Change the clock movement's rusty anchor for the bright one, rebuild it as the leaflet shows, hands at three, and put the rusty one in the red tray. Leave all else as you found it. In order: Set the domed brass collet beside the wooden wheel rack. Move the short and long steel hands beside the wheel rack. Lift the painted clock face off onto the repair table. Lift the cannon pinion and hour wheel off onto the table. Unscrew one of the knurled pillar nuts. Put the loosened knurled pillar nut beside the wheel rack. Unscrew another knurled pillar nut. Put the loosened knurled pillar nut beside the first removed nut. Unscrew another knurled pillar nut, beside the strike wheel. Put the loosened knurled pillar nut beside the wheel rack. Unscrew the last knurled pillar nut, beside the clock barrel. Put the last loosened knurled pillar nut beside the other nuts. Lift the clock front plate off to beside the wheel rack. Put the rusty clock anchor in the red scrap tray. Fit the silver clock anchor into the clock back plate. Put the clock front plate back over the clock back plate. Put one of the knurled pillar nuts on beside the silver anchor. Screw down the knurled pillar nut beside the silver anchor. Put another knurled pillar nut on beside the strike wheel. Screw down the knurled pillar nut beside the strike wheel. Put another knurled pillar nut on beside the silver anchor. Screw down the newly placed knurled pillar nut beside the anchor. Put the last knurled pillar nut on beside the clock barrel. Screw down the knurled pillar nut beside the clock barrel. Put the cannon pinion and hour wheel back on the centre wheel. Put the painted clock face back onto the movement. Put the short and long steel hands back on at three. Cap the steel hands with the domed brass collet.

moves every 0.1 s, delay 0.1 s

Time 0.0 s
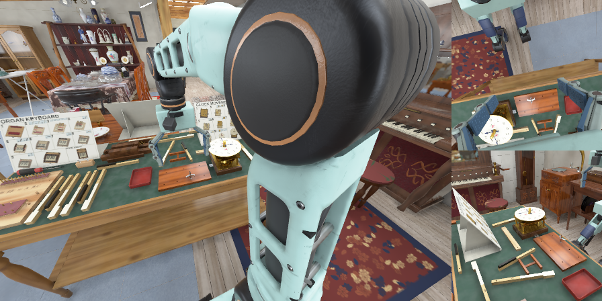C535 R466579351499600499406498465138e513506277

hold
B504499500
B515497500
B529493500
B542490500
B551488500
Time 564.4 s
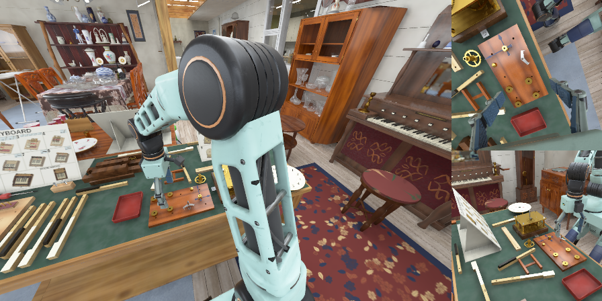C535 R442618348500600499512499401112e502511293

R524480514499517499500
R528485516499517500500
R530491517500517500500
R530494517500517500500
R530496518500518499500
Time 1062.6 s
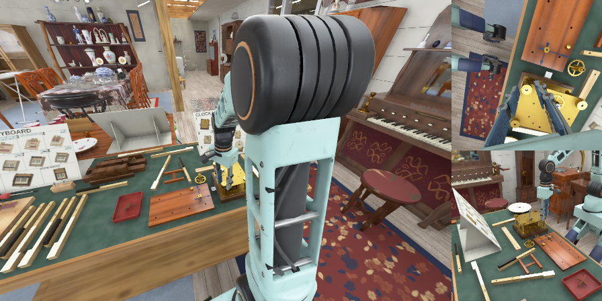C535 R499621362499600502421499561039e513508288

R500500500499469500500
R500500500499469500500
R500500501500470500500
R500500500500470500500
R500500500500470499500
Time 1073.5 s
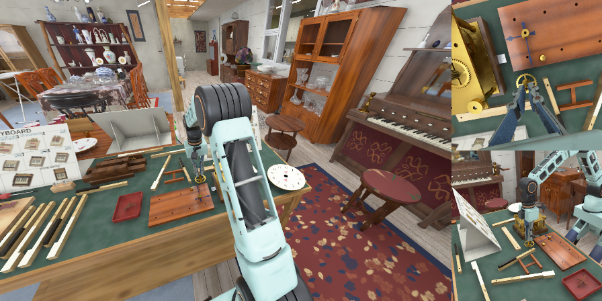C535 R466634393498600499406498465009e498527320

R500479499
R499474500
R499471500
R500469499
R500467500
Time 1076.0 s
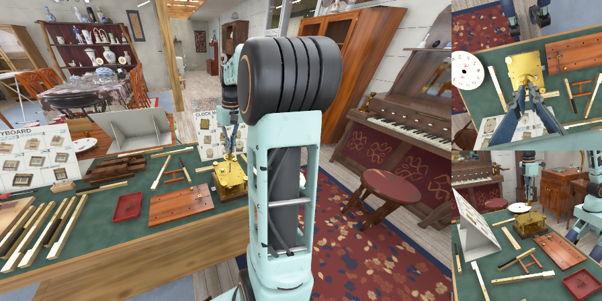C535 R505592385499600500407499464009e515511298

R499504499
R499501500
hold
R500500500
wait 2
R500500500
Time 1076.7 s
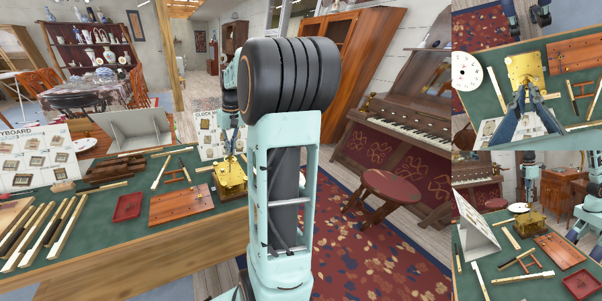C535 R505595384499600500407499464009e515511298

R500501500
R501502500
R501503500
R500503499
R499503499
R499503500
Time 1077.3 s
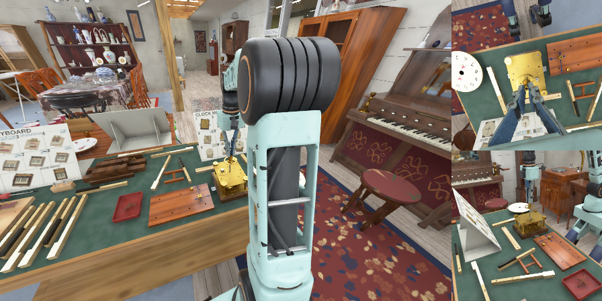C535 R505596384499600500407499464009e515511298

R500503500
R500503500
R500503500
R500505500
R500506500
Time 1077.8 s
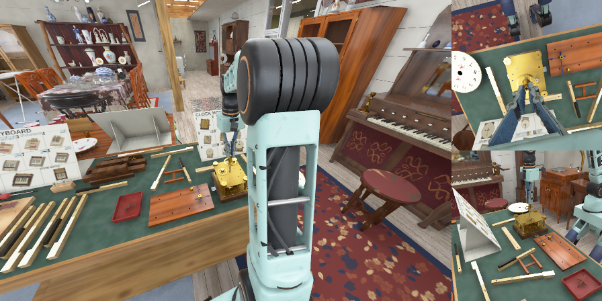C535 R505598384499600500407499464009e515511298

R500505500
R500505500
R500505500
R500506500
R500505500
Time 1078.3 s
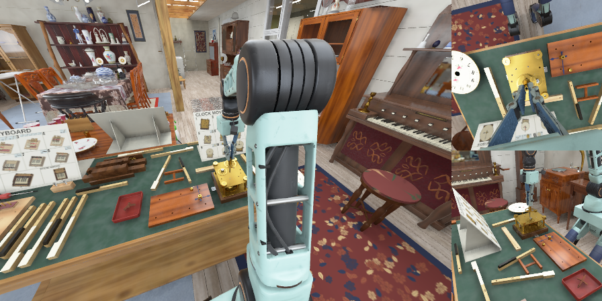C535 R505601384499600500407499464009e515511299

R500505500
R500505500
R500505500
R500505500
R500506500
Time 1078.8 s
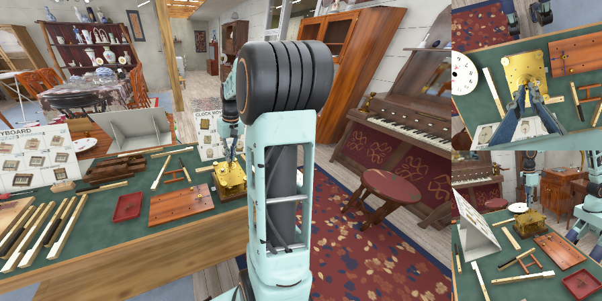C535 R505604384499600500407499464009e515512300

R500506500
R500506500
R500505500
R500504500
R500504500
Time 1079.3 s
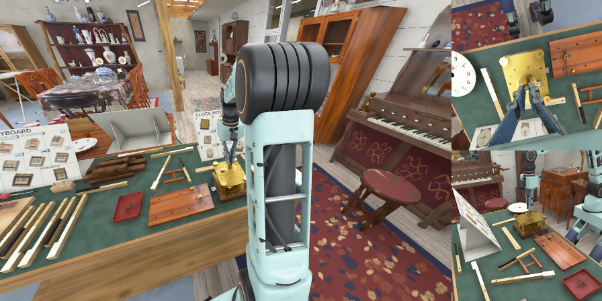C535 R505608384499600500407499464009e515512301

R500503500
R500503500
R500502499
R500502499
R500502500
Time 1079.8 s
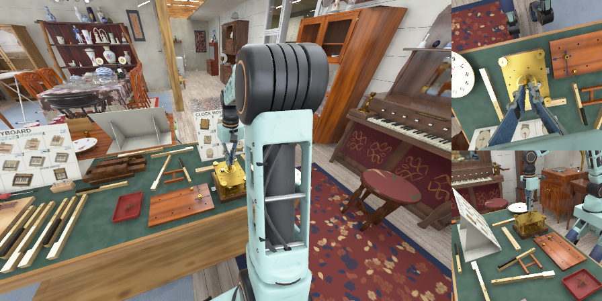C535 R505609384499600500407499464009e515512301

R500502500
R500502500
hold
R500502500
R500502500
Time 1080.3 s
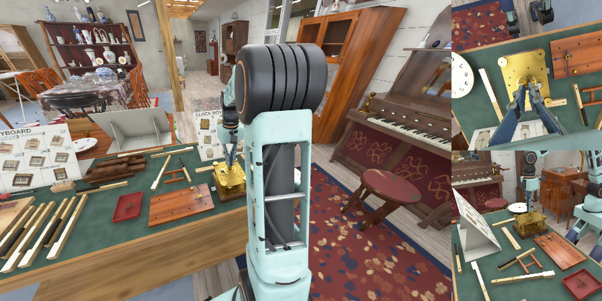C535 R505610384499600500407499464009e515512302

R500502500
R500502500
R500503500
hold
R500502500
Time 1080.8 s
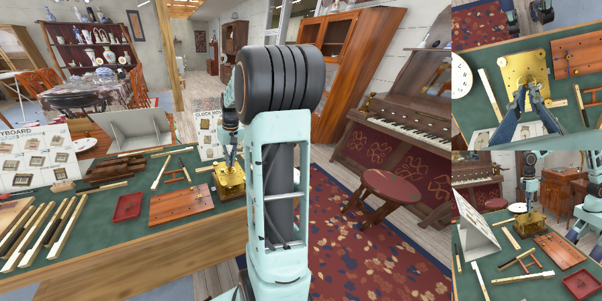C535 R505612384499600500407499464009e514512302

R500502500
R500503500
R500500500
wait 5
R500500500500500500519
hold
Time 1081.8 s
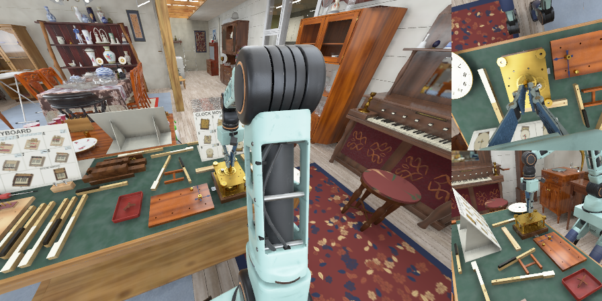C535 R505612384499600500407499464010e514513302

hold
hold
hold
hold
R500497500500500500492
R500493500
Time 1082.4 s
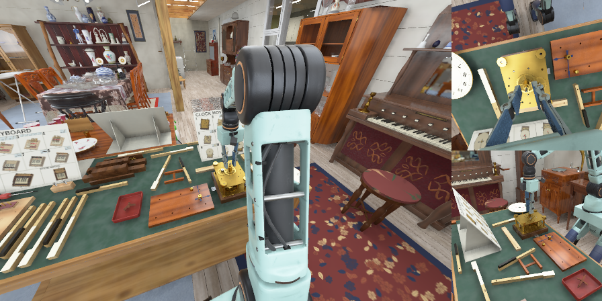C535 R505612384499600500407499464029e514513302

R500488499
R500483499
R500477499
R501473499
R504472499
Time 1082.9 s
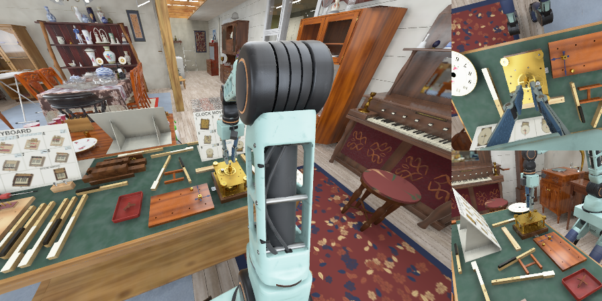C535 R505604384499600500407499464021e515511299

R508475498500501502500
R516481497501504507500
R523487495502507512500
R527493494503509514500
R527498494503509514500
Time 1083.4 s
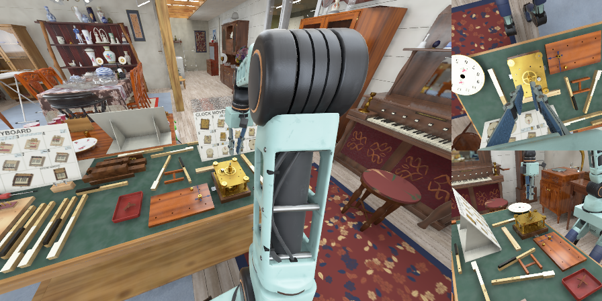C535 R512592382489599502405490470021e519509294

R528501495503508514500
R528502496503508515500
R528502495503508514500
R528502494503508514500
R527501493503508514500
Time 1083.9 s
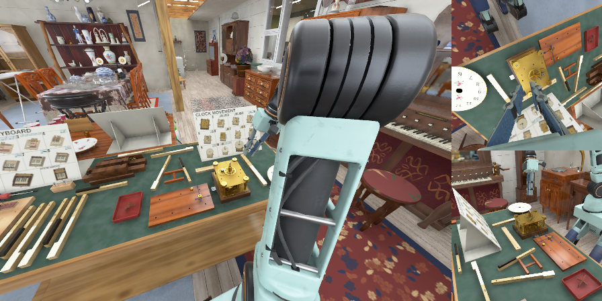C535 R528593379463592512408465484021e525508289

R528501494503509514500
R529502494503509514500
R529503495504508513500
R529502494503508514500
R528501494503508514500
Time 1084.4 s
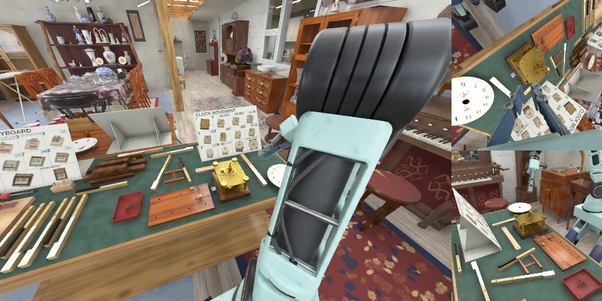C535 R542594376445580524417444494021e532509291

R529501495503508514500
R528501495503508514500
R529503495503509514500
R528505495503509514500
R527507495504508514500
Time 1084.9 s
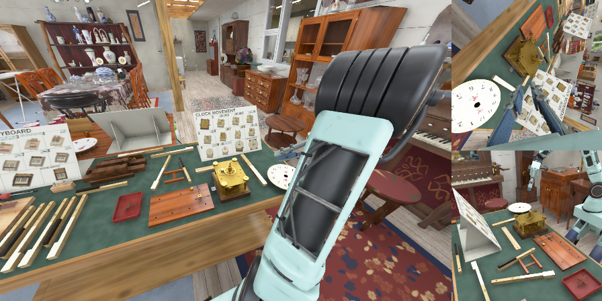C535 R558595373431561539435424502021e543514298

R527509494504508514500
R526511494503508514500
R526512495503508514500
R526513495503509514500
R525512495503509514500
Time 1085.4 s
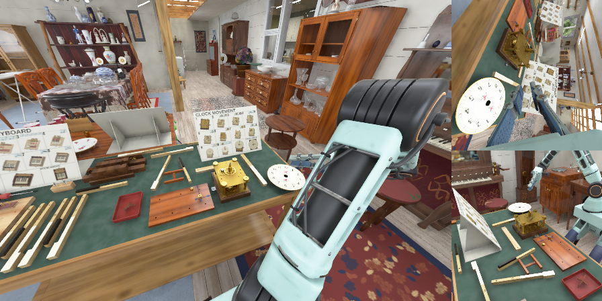C535 R574600369424536555460408505021e560523304

R525513495503508514500
R526514495504508515500e536524493
R526513495504509514500e538523483
R526513494503509514500e537523479
R525514495502508513500e534524478
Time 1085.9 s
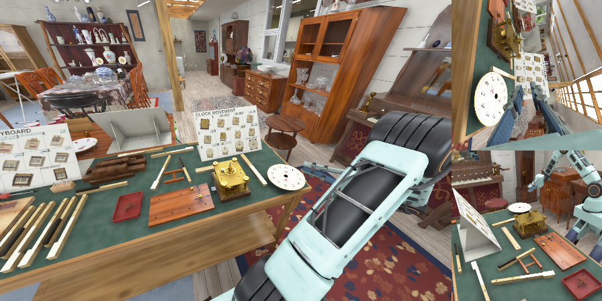C535 R588608366428511568487401503021e578535302

R526515495502506510500e531525476
R524516495502504505500e527524477
R522519495
R517521496
R512525498499500500500
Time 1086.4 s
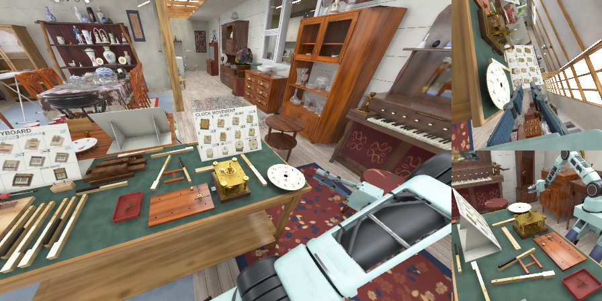C535 R602617363433498575503400499021e594549291

R508527498
R504528498
R501529499
R500529501
R499527503
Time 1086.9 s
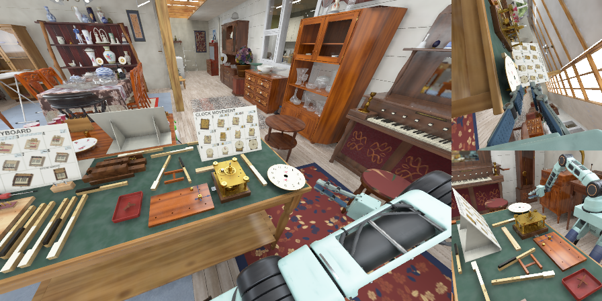C535 R606631362433498574503400500021e600562292

R497524504
R495518505
R494511506
R495506505
R497503503
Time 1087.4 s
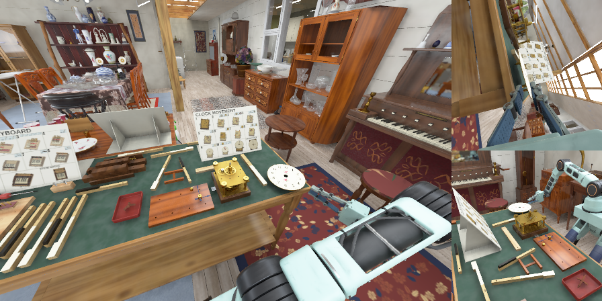C535 R604642364433498575503400500021e603570295

hold
R499500501
hold
hold
hold
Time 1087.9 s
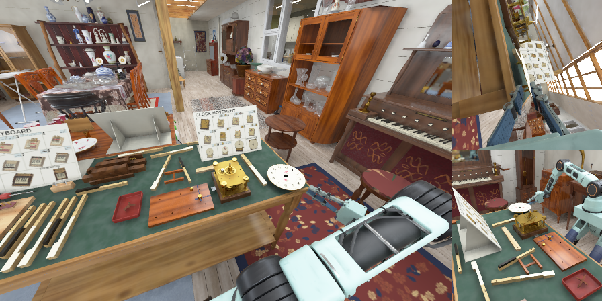C535 R603643365433498575503400500021e602570295

R500499501
R498499502
R496499503
R496499504
R496500504
R496500504
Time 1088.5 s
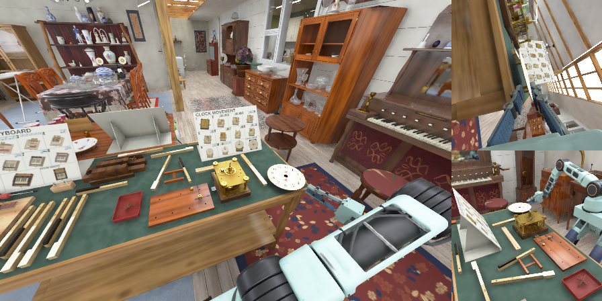C535 R601643367433498575503400500021e602569296

R496500504
R496500504
R496500504
R496499504
R496499504
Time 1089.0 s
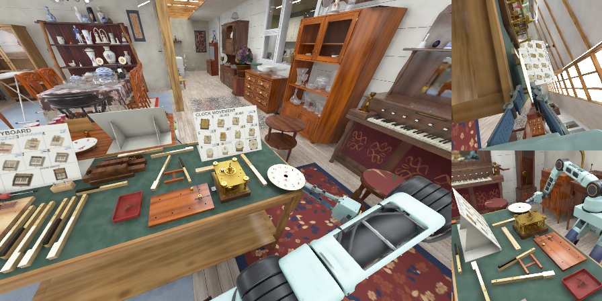C535 R599643369434498575503400500021e601569297

R497499504
R497500504
R496500504
R495500504
R496500504
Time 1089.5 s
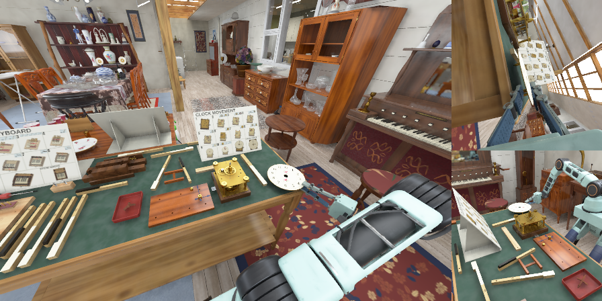C535 R597643371433498575503400500021e601568298

R496501504
R497500504
R497500504
R498500503
R498500502
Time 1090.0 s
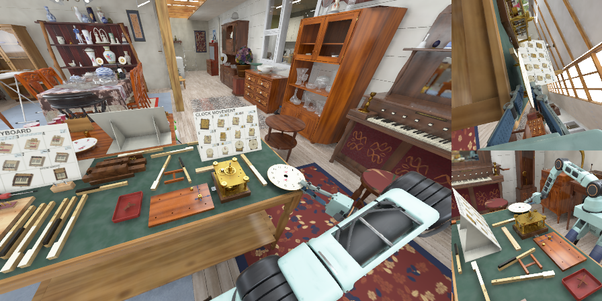C535 R595643374433498575503400500021e600567299

hold
hold
hold
R500500501500500500480
R499500502
hold
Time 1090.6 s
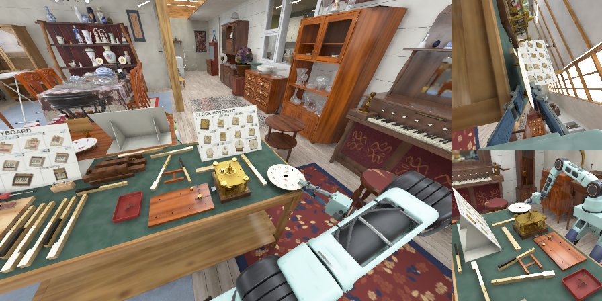C535 R595643374434498575503400500014e600567300

hold
hold
hold
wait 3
R500498500
R500496500
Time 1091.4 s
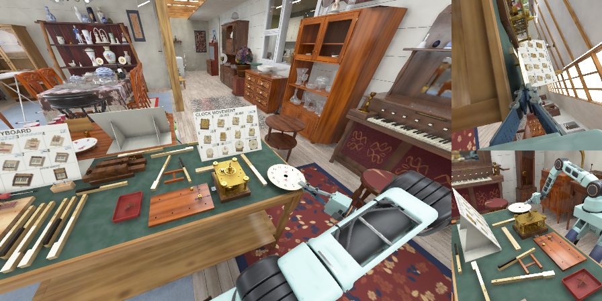C535 R594643374434498575502400500001e600567300

R500492500
R500488500
R500485500
R499482500502500501500
R499478500
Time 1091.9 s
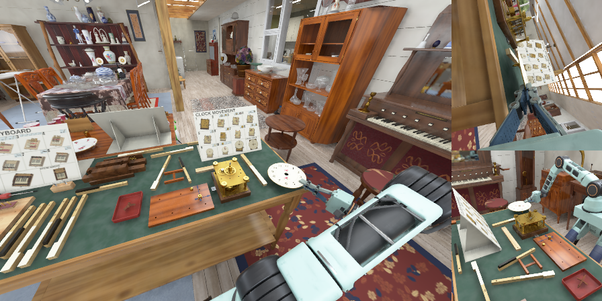C535 R594638374434500575502400501001e598563299

R499475499
R499471498501497501500
R500468499502494501500
R500466501502493501500
R499466501501493502500
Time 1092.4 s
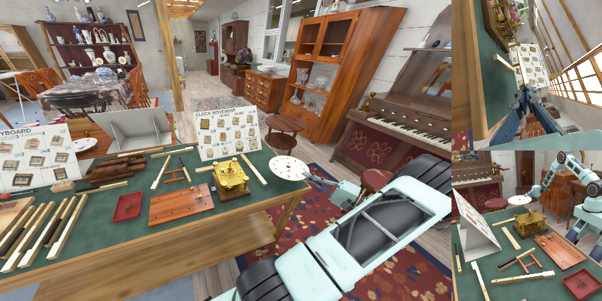C535 R594626374432499573502400500001e595554298

R497466500501493502500
R495466501501493501500
R489469501501494501500
R482473501502494501500e492486496
R476478501502493502500e494487493
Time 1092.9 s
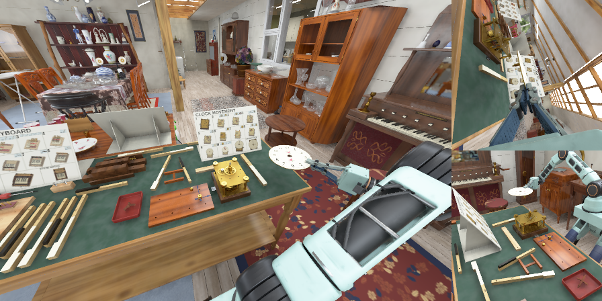C535 R591606375421498562502400500002e590546298

R473484502501493502500
R469490503501493501500
R467494503501493501500
R466496503501493501500
R467498502500493501500
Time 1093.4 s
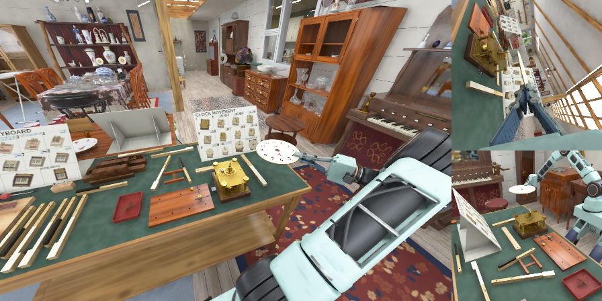C535 R576599376414497551503400500002e585540298

R467498502500493501500
R467499502501493501500
R467499503501493501500
R466498502501493501500
R467498502501493501500
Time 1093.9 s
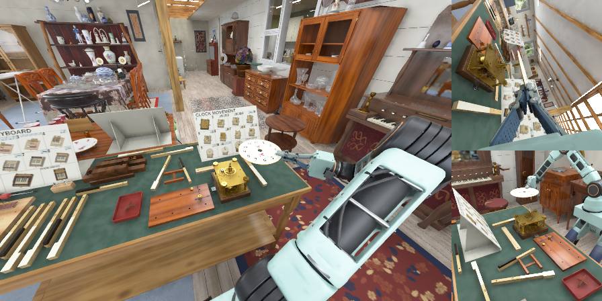C535 R557598378408497539504400500002e580537302

R467499502500493502500
R468500503500493502500
R468500503501493501500
R469503502501493501500
R471506502500493501500
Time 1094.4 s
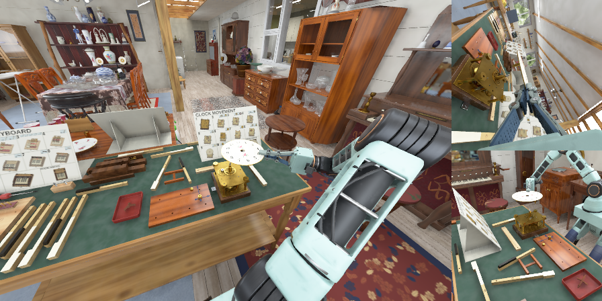C535 R539598379404496527504400500002e575536308

R477511502
R483513502
R490515501
R496516500
R500513499
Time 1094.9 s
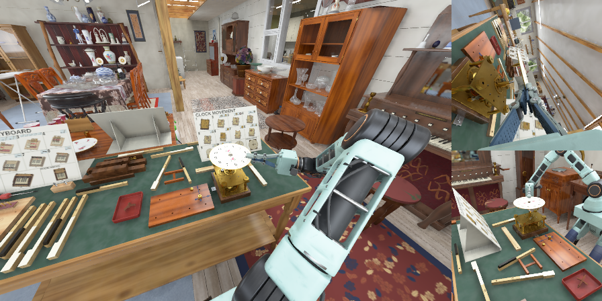C535 R528603381402496521504400500002e574539313

R500509499
R500506500
R500504500
hold
hold
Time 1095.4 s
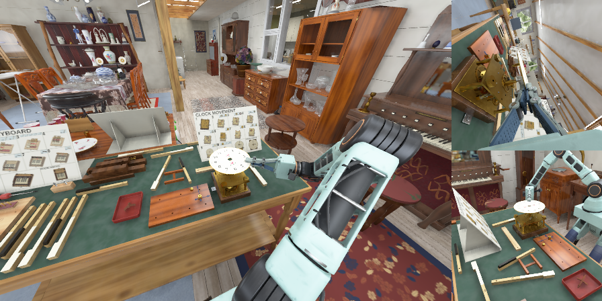C535 R527610380402496521504400500001e575542315

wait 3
R500500500
R499502499
R499504499
R500504499
R500504500
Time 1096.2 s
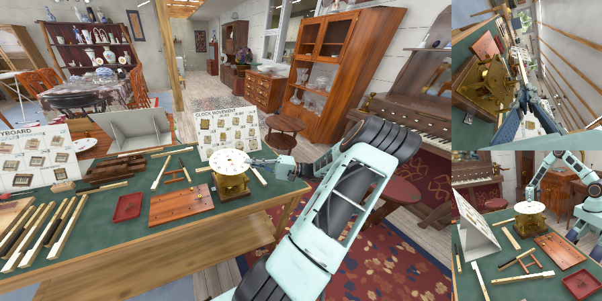C535 R527611380402496521504400500001e576543315

R500504500
R500505500
R500505500
R500505500
R500505500
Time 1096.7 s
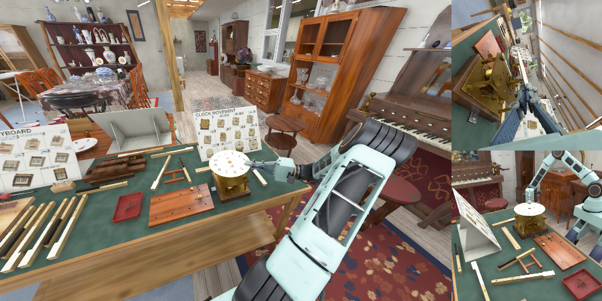C535 R527614380402496521504400500002e577545316

R500505499
R500505499
R500505500
R500505500
R500504500
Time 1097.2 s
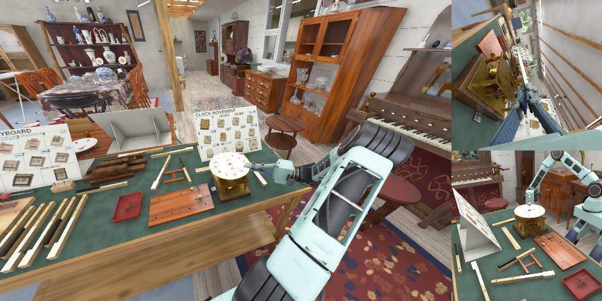C535 R527617380402496521504400500002e578547317

hold
hold
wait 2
R501500499
R501500499500499502500
R500500499
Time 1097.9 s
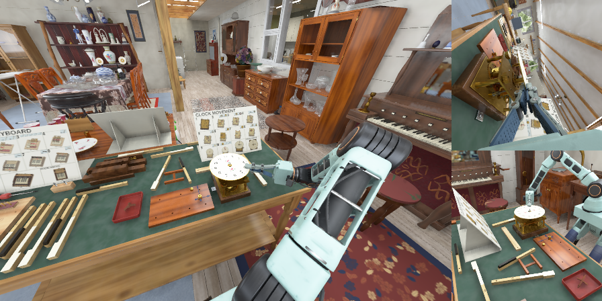C535 R527618380402496521504400500001e578548317

R499501500500500501500
R499501500
R500501500
R500502500
R500502500
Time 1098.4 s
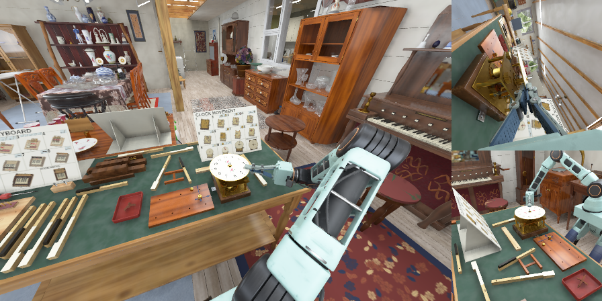C535 R527619380402496520505400501001e578549318

R500501500
R500501500
R501502500
R501502500
R499498500
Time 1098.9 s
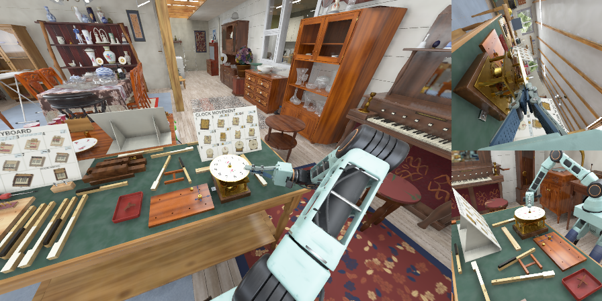C535 R527621380402495520505400501001e579550318

hold
hold
hold
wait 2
R501499499
hold
